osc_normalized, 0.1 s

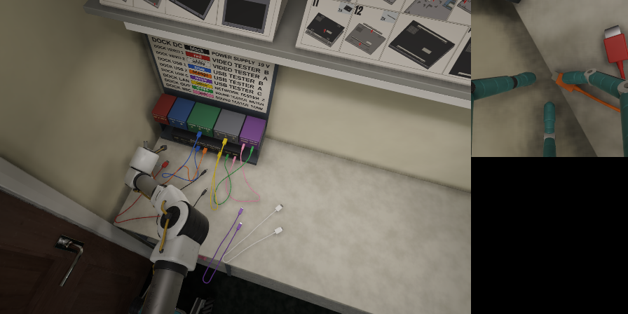R 691 242 30, 33 43 -84, -81 -33 -49, 39, tips 0 -26 199, 22 12 199, -23 13 200. Base. Camera 300 -313 1097, 44 15 -88, 34 -94 1

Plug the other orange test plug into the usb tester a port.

[0.000, 0.000, 0.000, 0.000, 0.000, 0.000, 0.54, 0.000, 0.000, 0.000, 0.000, 0.000, 0.000, 0.000, 0.000, 0.000, 0.000, 0.000, 0.000]
